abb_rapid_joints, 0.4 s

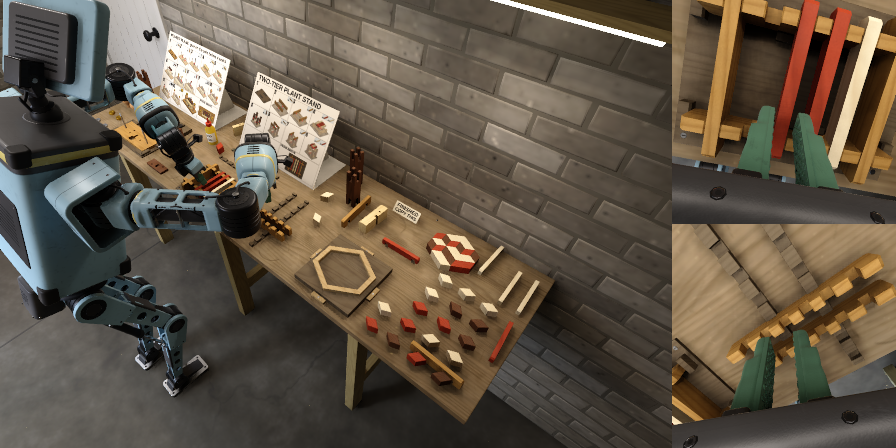R joints 112 61 -99 107 -90 84 -111, 460 -331 111, 0 0 -100, -39 -92 0, 17. L joints 110 4 -105 106 -108 79 -74, 395 -52 66, 26 0 -97, 0 -100 0, 17. Torso joints 468. Base. Camera -152 -1156 1076, 51 44 -74, 65 -76 0
T_ROB_R: MoveAbsJ [112.1,61.2,-99.4,107.3,-90.1,83.6,-111.1], vmax, fine, tool0;
T_ROB_R: g_MoveTo 17.3;
T_ROB_L: MoveAbsJ [109.9,3.8,-105.1,105.8,-107.6,78.6,-74.4], vmax, fine, tool0;
T_ROB_L: g_MoveTo 17.3;
Set_torso [467.6];
Set_base [0.0,0.0,0.0];

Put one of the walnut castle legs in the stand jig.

T_ROB_L: MoveAbsJ [114.6,15.6,-98.0,109.8,-96.2,82.8,-71.6], vmax, fine, tool0;
Set_base [-0.1,0.0,0.0];
